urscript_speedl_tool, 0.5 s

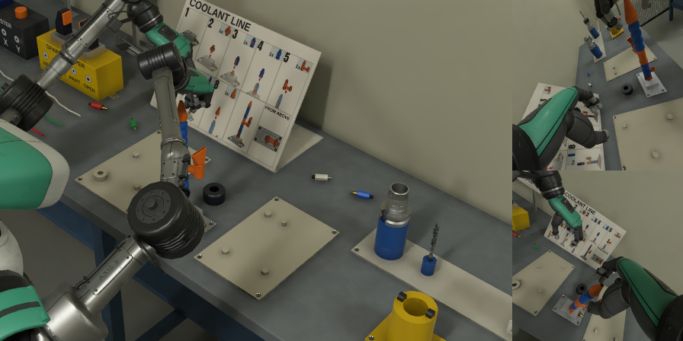R -121 961 1406, -13 98 12, 59 -2 81, 44, tips 15 17 125, 23 76 126, 6 76 125, -10 41 66, -21 39 59. L -156 1034 1620, 0 100 0, -91 0 42, 43, tips 15 -18 125, 24 -76 126, 6 -75 125, -10 -40 66, -22 -39 60. Camera 1249, 2 62 79, 100 -3 0

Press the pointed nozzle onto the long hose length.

speedl(in_tool([0.011, 0.003, -0.077, 0.00, 0.00, 0.00]), a=5) # right
rq_move(139) # right
set_thumb([0.000, 0.000, 0.000]) # right
set_index([0.000, 0.000, 0.000]) # right
set_middle([0.000, 0.000, 0.000]) # right
set_ring([0.000, 0.000, 0.000]) # right
set_little([0.000, 0.000, 0.000]) # right
speedl(in_tool([0.000, 0.000, 0.000, 0.00, 0.00, 0.00]), a=5) # left
rq_move(142) # left
set_thumb([0.000, 0.000, 0.000]) # left
set_index([0.000, 0.000, 0.000]) # left
set_middle([0.000, 0.000, 0.000]) # left
set_ring([0.000, 0.000, 0.000]) # left
set_little([0.000, 0.000, 0.000]) # left
